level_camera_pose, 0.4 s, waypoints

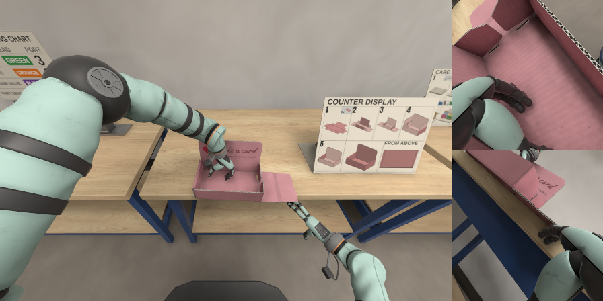R 263 592 227, -35 76 54, -41 -65 64, 81, tips 13 -31 89, 18 110 90, 3 111 91. L -30 485 352, -43 90 -7, -89 -43 -16, 59, tips 12 -3 104, 18 -74 105, 4 -75 105. Base. Head 0 37. Camera 1374, 0 70 72, 100 0 0
R566648307465576554459435564081t500500500i500500500m500500500 L493621338457590493411457484059t500500500i500500500m500500500 B500500500 E500500

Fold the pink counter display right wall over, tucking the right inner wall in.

R566638308466579551456438565081 L492623338457590492412456484061i500498500m500499500
